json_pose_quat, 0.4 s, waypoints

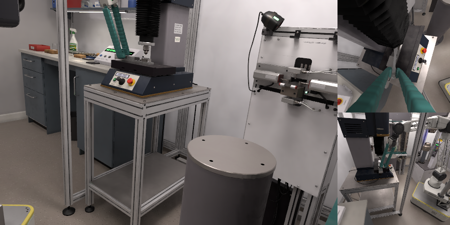R 702 630 1038, 28 21 -94, -47 -82 -32, 18. Camera 830 -883 1151, 11 95 -29, 99 -8 8
{"arm": {"position": [0.702, 0.630, 1.038], "rotation": [0.141, -0.948, 0.265, -0.109], "gripper": 0.018}}

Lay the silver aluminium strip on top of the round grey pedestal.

{"arm": {"position": [0.700, 0.628, 1.043], "rotation": [0.141, -0.947, 0.266, -0.109], "gripper": 0.009}}
